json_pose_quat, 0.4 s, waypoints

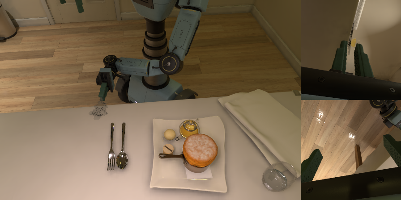R 400 -105 283, 0 0 -100, 0 100 0, 110. L 520 135 3, 81 59 0, 0 0 100, 14. Camera 825 687 684, -47 -43 -77, -65 76 -2
{"right": {"position": [0.400, -0.105, 0.283], "rotation": [0.000, 0.000, -1.000, 0.000], "gripper": 0.110}, "left": {"position": [0.520, 0.135, 0.003], "rotation": [0.320, 0.323, 0.630, 0.629], "gripper": 0.014}}

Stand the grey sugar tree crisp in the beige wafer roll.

{"right": {"position": [0.400, -0.105, 0.284]}, "left": {"position": [0.523, 0.137, 0.003], "rotation": [0.321, 0.324, 0.630, 0.629], "gripper": 0.017}}
